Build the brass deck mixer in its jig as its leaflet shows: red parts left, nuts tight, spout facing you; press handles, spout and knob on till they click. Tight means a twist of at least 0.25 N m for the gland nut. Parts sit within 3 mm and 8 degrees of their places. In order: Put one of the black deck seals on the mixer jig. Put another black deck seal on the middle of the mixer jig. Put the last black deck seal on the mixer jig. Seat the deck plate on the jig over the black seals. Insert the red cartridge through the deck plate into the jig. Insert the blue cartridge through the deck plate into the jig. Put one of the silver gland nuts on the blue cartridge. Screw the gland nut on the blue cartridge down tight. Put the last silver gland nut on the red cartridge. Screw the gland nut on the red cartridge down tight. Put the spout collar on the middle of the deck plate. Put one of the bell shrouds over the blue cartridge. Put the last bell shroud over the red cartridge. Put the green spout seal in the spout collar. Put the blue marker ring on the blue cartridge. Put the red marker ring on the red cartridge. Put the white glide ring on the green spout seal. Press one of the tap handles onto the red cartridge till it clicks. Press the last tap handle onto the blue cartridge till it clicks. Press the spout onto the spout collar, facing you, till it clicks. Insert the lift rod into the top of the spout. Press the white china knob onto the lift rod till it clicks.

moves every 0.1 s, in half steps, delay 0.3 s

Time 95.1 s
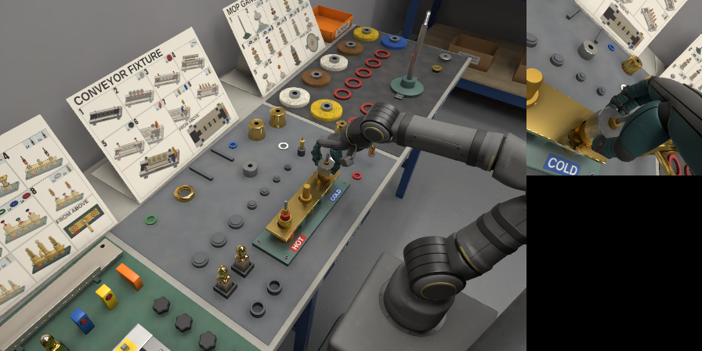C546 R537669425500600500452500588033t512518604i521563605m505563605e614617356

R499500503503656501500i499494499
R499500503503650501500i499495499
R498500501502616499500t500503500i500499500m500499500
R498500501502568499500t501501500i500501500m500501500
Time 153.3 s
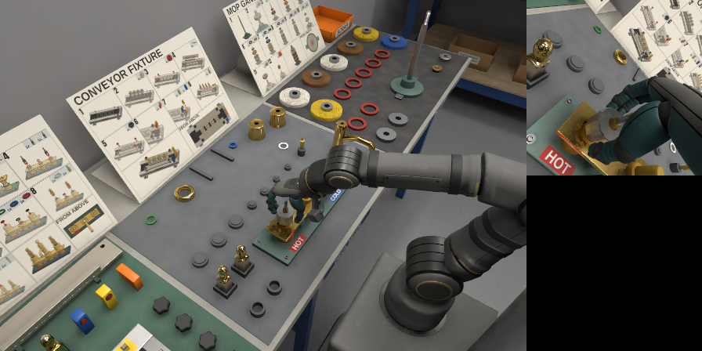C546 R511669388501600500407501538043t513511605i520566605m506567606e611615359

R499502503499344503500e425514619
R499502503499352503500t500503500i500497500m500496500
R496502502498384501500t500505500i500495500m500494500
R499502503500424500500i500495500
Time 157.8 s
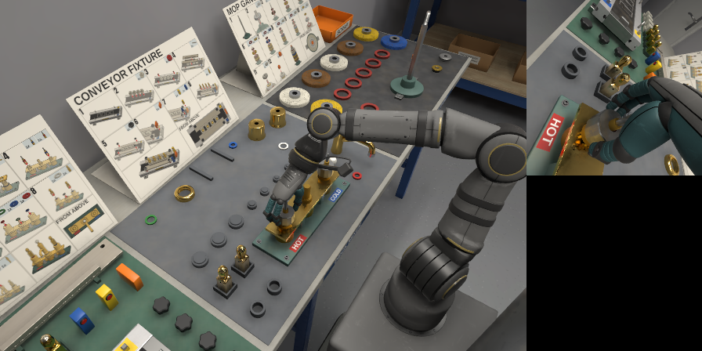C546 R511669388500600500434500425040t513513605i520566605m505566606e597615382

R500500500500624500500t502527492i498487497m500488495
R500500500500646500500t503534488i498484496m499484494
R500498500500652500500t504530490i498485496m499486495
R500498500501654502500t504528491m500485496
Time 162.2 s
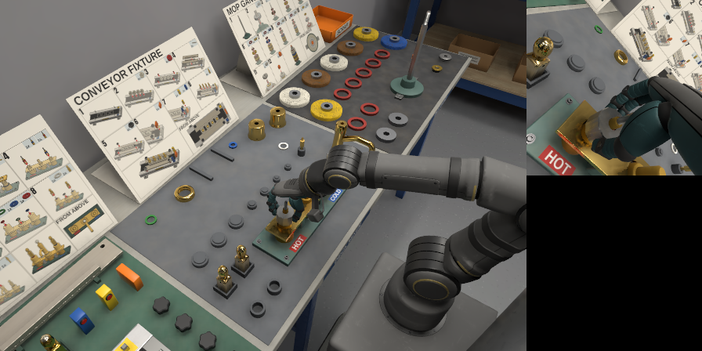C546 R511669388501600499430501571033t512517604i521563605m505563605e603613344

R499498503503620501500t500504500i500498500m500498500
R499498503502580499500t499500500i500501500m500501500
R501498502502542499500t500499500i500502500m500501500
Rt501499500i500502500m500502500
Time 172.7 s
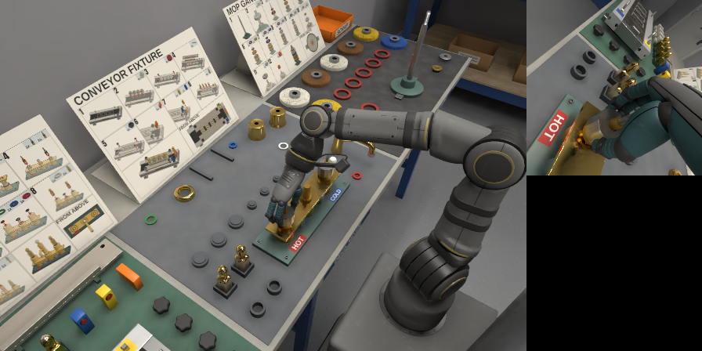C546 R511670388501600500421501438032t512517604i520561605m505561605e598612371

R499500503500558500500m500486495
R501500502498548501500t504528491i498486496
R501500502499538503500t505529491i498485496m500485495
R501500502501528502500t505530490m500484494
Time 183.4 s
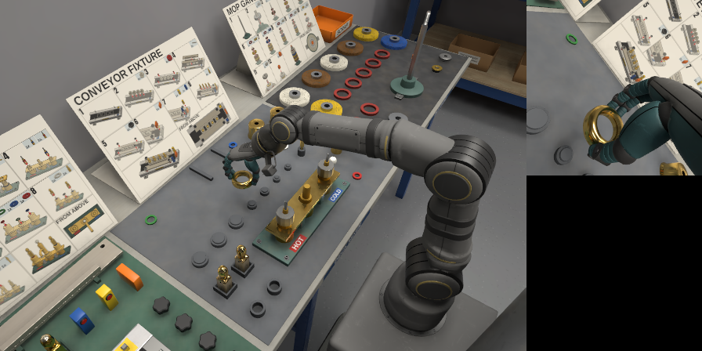C546 R492666414499600501410499543045t512511604i520569605m506568605e582609361

R635490477
R614506480
R577512486
hold
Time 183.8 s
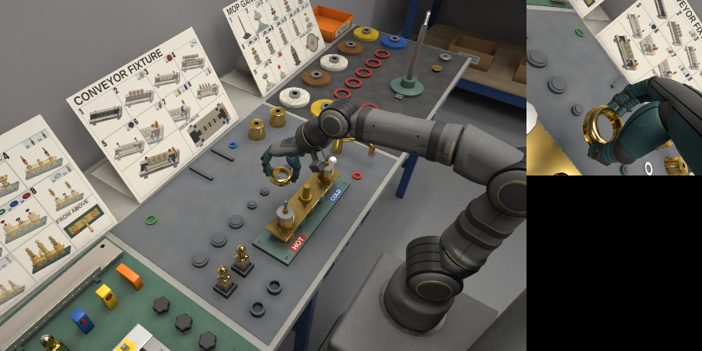C546 R515660409499600501410499543045t512511604i520569605m506568605e604612355

hold
hold
hold
hold
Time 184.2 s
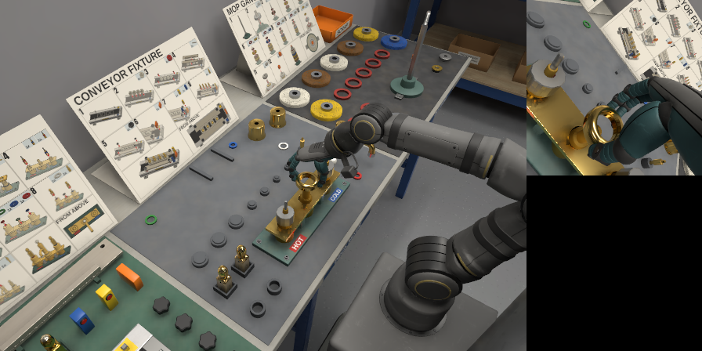C546 R524662407500600500410499543045t512511604i520569605m506568605e612616352

R499510503497500499500
R499522503
R499540503
R501552502
R500554500
R500548500
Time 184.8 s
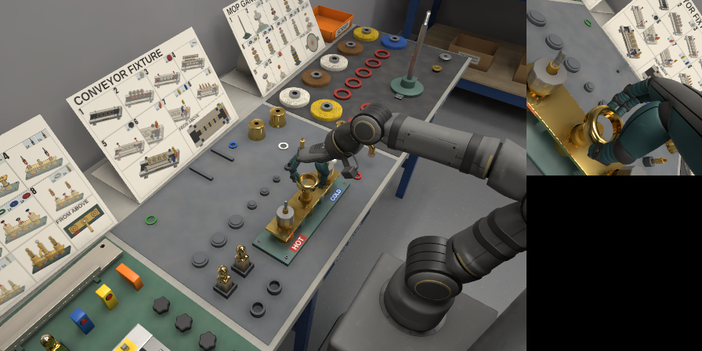C546 R524664407500600499410501543045t512511604i520569605m506568605e612616352

R498538501
R499532503
R501522502t500520497
hold
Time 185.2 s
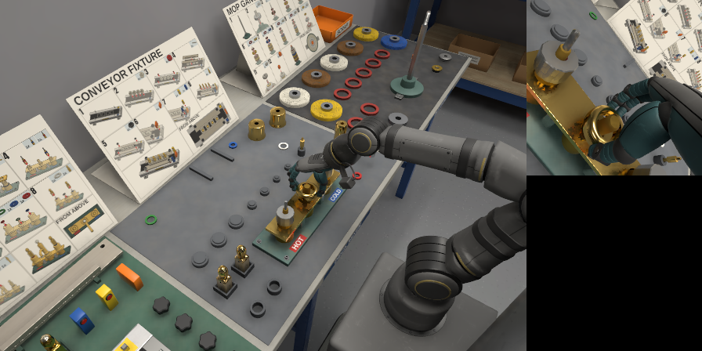C546 R524672407500600499410501543045t512511604i520569605m506568605e611616352

hold
hold
Rt500515498i499492499m500493499
Rt500505500i500497500m500497500
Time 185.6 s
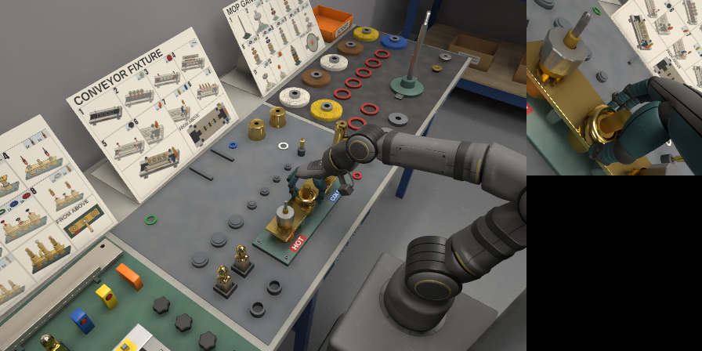C546 R524675407500600499410500543045t512511605i520569605m506569605e611615352

Rt500499500i500501500m500501500
Rt500499500i500501500m500501500
Rt500498500i500502500m500502500
Rt500498500i500502500m500502500
Rt500493500i500505500m500506500
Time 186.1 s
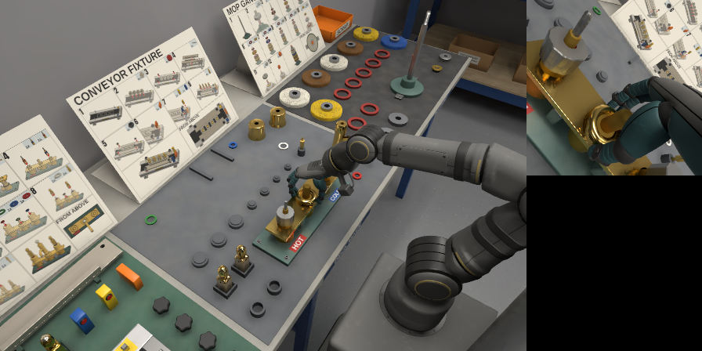C546 R525675407500600499410500543049t512509605i521571605m506571605e611615352

R498500501t500495500
Ri499503500m500503500
hold
hold
hold
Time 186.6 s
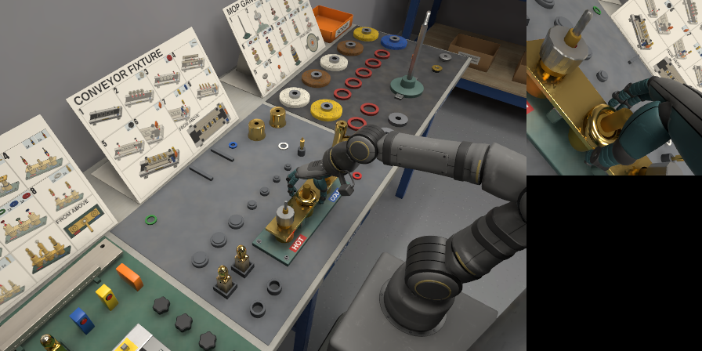C546 R525675407500600499410501543060t512504605i520576605m506576605e611615352

hold
hold
R498502501
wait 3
R499472503
R497442508500502500500
R493416532500506500500
R489408561500512500500
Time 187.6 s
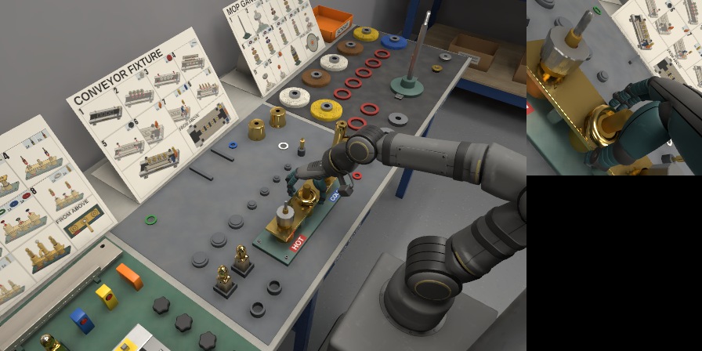C546 R524676407500600499410501543060t512504605i520576605m506576605e611615353

R484412589500516500500i500499500
R482422608500520500500
R478452623500522500500
R478486634502524499500
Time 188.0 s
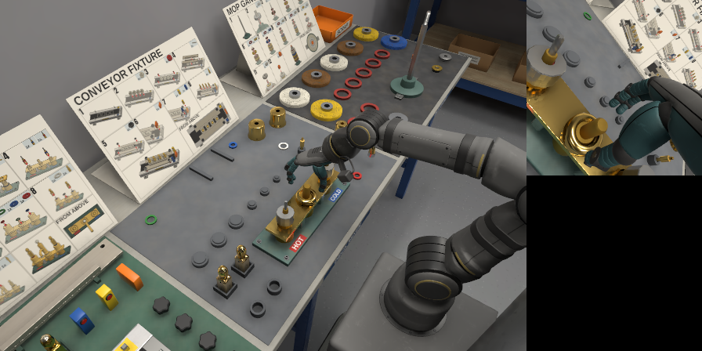C546 R523664412500600499411501546060t512503605i520576605m506576605e607614354

R477514639502526499500
R476532643503526501500
R476538643503526501500
R477542645503528501500
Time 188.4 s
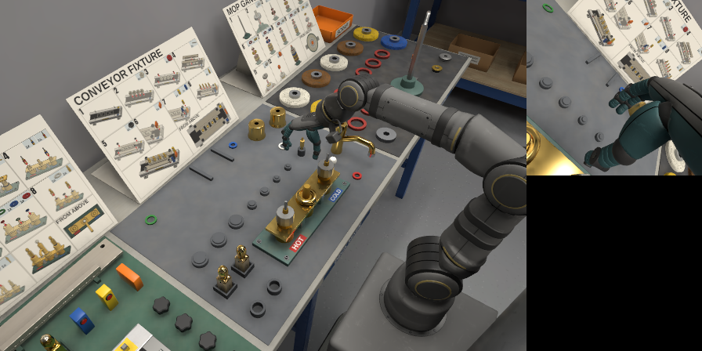C546 R520656430500600499417501556059t512503605i520575605m506576605e592610360

R476542643503528501500
R477544645503528501500
R476544643503526501500
R477544645503526501500
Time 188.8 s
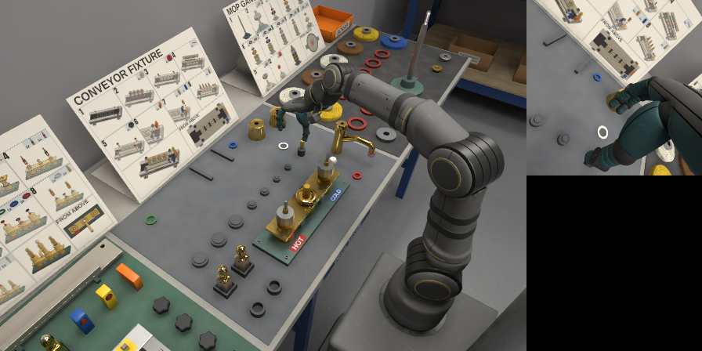C546 R517662452500600499426501567059t512503605i520575605m506576605e571612369

R476544643501526502500
R477544641501526502500
R480540628501524502500
R483536610501520502500
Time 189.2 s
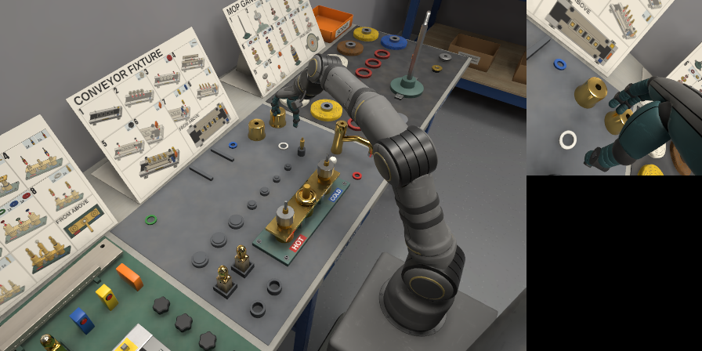C546 R513668474501600499436501577059t512503605i520575605m506576605e556622385

R488524574501514502500
hold
R499506516
hold
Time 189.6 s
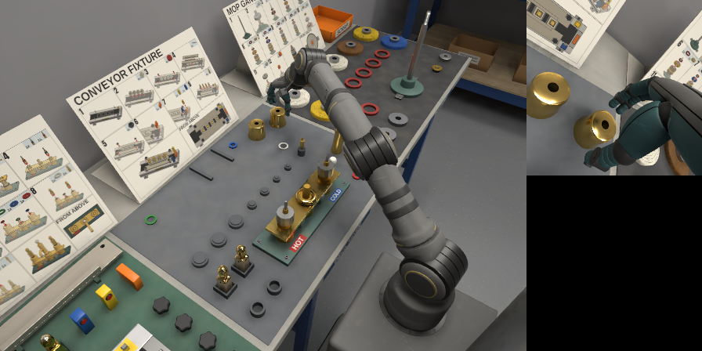C546 R510674494501600499446501584059t512503605i520575605m506576605e552638402

hold
hold
hold
R500498500
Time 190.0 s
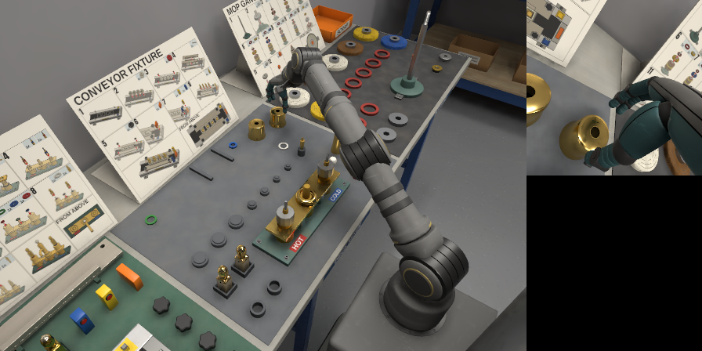C546 R510675497500600499448501585059t512503605i520575605m506576605e552641404

R500506500
R501522497
R500538496502500499500
R500548496
R501542497
R502530499
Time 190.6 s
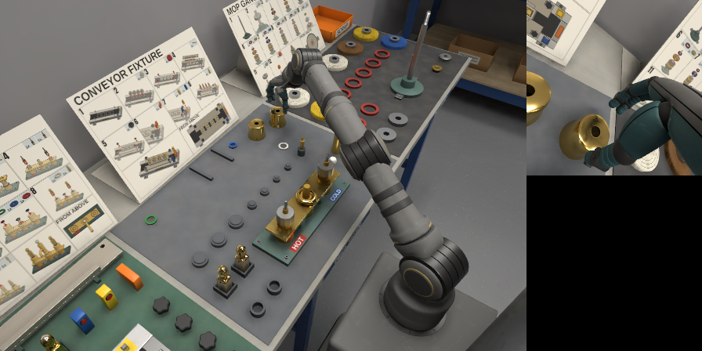C546 R510677497500600499448500585059t512503605i520575605m506576605e551640403

R500514500
hold
Rt500505500i500495500m500494500
Rt500510500i500489500m500489500
